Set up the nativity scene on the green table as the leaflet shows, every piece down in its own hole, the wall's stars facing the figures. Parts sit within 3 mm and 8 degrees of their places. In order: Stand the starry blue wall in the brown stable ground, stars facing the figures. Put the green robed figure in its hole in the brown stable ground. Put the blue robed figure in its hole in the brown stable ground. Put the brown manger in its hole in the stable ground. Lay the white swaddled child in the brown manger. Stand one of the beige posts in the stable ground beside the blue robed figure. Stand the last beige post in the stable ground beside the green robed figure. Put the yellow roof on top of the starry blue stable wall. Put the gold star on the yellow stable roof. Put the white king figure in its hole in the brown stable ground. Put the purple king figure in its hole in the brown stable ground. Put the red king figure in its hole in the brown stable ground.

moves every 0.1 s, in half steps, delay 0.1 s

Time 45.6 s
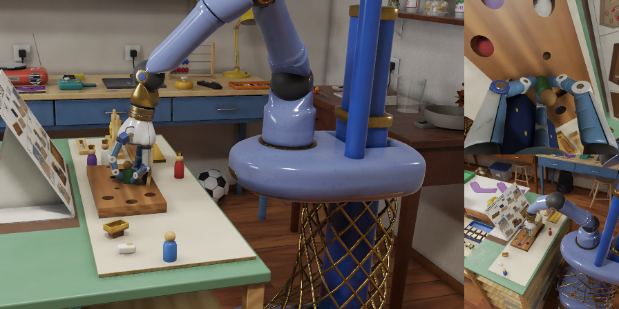C517 R442622584481598497427488568018t500483645i516510645m487507644e513506577

hold
hold
Rt500509496i487492493m511494494
R498512500t500502499i497498499m503498499
R498510500t500499500i501500500m499500500
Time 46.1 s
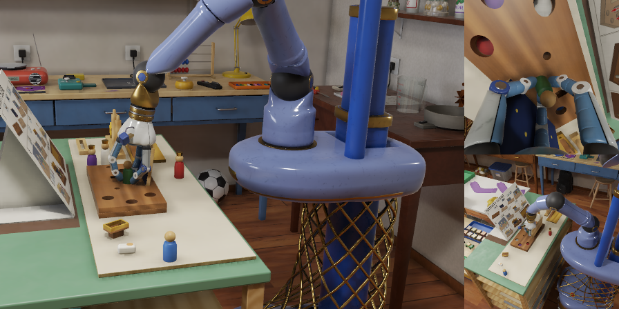C517 R442622584481598497428488568018t500483644i516511646m487508644e513506577

R496508500t500498500i501500500m499500500
Rt500497501i501500500m499500500
Rt500496501i502500499m498501500
R498506500t500494501i503501499m496502500
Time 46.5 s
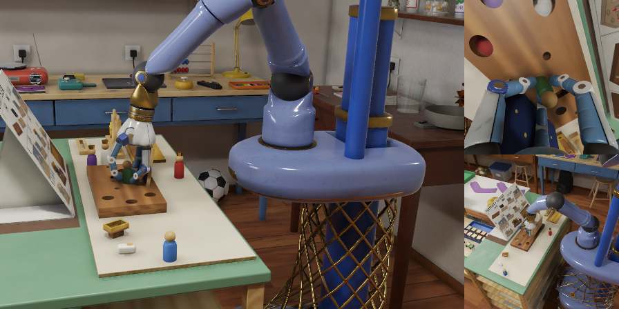C517 R441622584481598497427488568021t500482643i518512647m486508644e513506577

Rt500494502
Rt500493503m495502501
Rt500493503
Rt500492503m495502501
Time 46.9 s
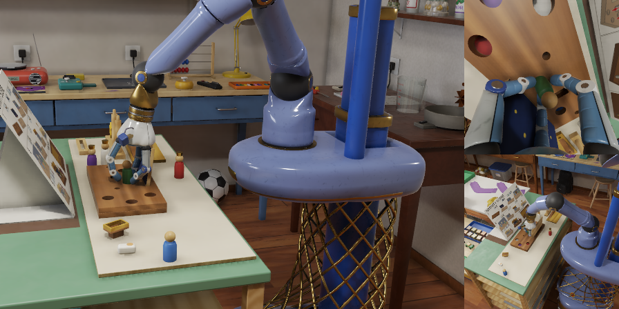C517 R441622584481598497427488568025t500481643i520513646m485509644e513506577

Rt500491503
Rt500491504m495502502
Rt500491504
Rt500490504
Rt500490504m496501502
Rt500489504
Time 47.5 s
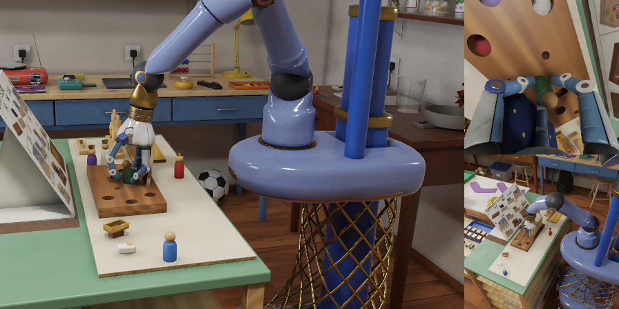C517 R441622584481598497427488568027t500480643i520513646m483510644e513506577

hold
R500502498500500498500t500488505m495501502
R500498498501500492500
R498494496501500486500
R497490494504500480500t500491503m501500500
R495486493507500475500m503499499
